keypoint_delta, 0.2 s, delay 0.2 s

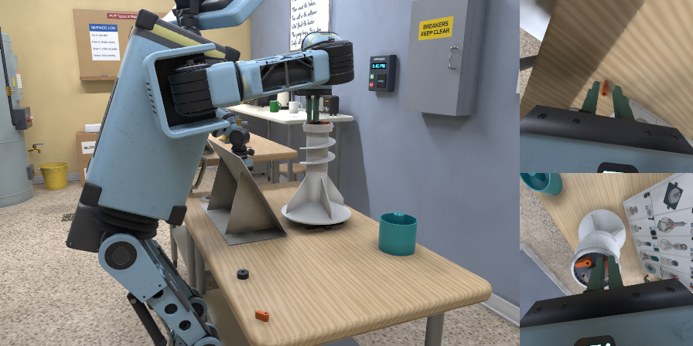R 167 135 1288, 0 100 0, -99 0 -17, 8. L -85 454 1625, 0 100 0, 70 0 -72, 25. Base. Camera 494, 0 24 97, 100 1 0

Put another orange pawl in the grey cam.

R500505499492500499508500502 L500500500497500503503500497
